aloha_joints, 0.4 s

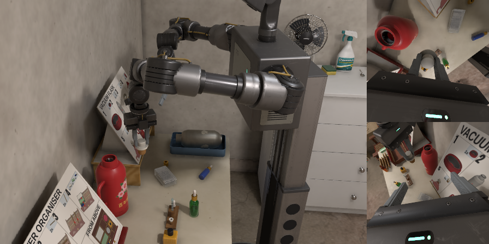R joints 78 59 -80 137 -42 -19 -81, 467 -155 1222, 44 66 -61, 84 -55 1, 110. L joints 104 5 -110 95 -70 12 103, 506 48 1150, 0 0 -100, -97 -23 0, 32. Torso joints 940. Base. Camera 525 1297 1955, -12 -86 -50, -99 13 1
[1.813, 0.089, -1.928, 1.656, -1.220, 0.215, 1.797, 0.29, 1.361, 1.037, -1.405, 2.394, -0.738, -0.338, -1.417, 1.00, 0.940, 0.000, 0.000, 0.000]

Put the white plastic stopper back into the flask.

[1.845, 0.043, -1.976, 1.375, -1.241, 0.345, 1.568, 0.00, 1.361, 1.037, -1.405, 2.392, -0.737, -0.336, -1.419, 1.00, 0.940, 0.000, 0.000, 0.000]
